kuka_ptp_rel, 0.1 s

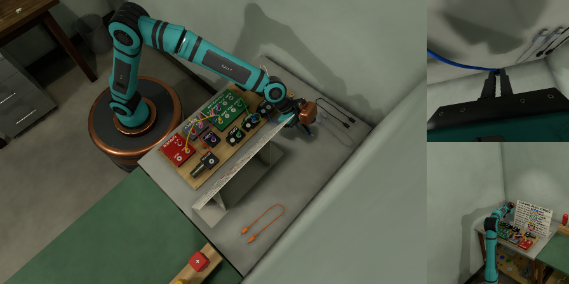R joints -39 20 95 -39 22 52, 809 548 58, 71 28 -65, -33 94 6, 11. Camera 1059 23 1019, -39 18 -90, 55 84 -7

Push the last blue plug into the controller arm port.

PTP_REL {A1 -0.56, A2 -0.40, A3 -0.52, A4 0.44, A5 2.51, A6 -3.48}
GRIP(0.0)
